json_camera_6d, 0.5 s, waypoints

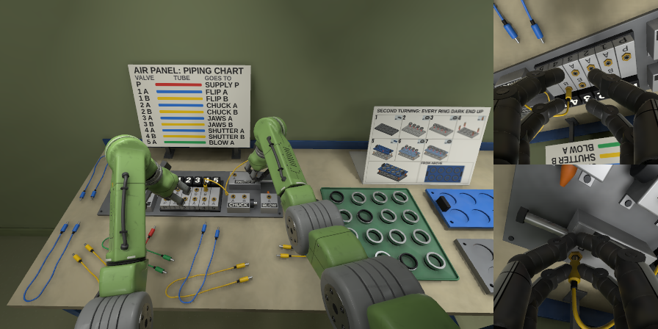R 41 37 902, -11 53 84, -88 34 -32, 0, tips 19 -4 147, 18 7 148, -18 7 145, -18 -10 146. L -213 90 726, 14 43 89, -91 -31 29, 23, tips 18 19 147, 18 -19 146, -18 -19 147, -18 19 147. Base. Head 0 46. Camera 745, 0 -70 -72
{"right": {"position": [0.041, 0.037, 0.902], "rotation": [0.458, 0.778, -0.430, -0.883, 0.340, -0.324], "gripper": 0.000, "thumb": [0.019, -0.004, 0.147], "index": [0.018, 0.007, 0.148], "middle": [-0.018, 0.007, 0.145], "ring": [-0.018, -0.010, 0.146]}, "left": {"position": [-0.213, 0.090, 0.726], "rotation": [-0.400, 0.847, -0.351, -0.906, -0.308, 0.290], "gripper": 0.023, "thumb": [0.018, 0.019, 0.147], "index": [0.018, -0.019, 0.146], "middle": [-0.018, -0.019, 0.147], "ring": [-0.018, 0.019, 0.147]}, "base": [0.000, 0.000, 0.000], "head": [0.000, 0.798]}

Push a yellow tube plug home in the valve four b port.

{"right": {"position": [0.042, 0.042, 0.906], "rotation": [0.458, 0.775, -0.436, -0.883, 0.337, -0.327], "gripper": 0.000, "thumb": [0.019, 0.005, 0.143], "index": [0.018, -0.006, 0.142], "middle": [-0.018, 0.000, 0.142], "ring": [-0.018, -0.002, 0.143]}, "left": {"position": [-0.213, 0.090, 0.726], "rotation": [-0.400, 0.846, -0.351, -0.906, -0.308, 0.290], "gripper": 0.022, "thumb": [0.018, 0.019, 0.146], "index": [0.018, -0.020, 0.147], "middle": [-0.018, -0.019, 0.147], "ring": [-0.018, 0.019, 0.147]}, "base": [0.000, 0.000, 0.000], "head": [0.000, 0.798]}
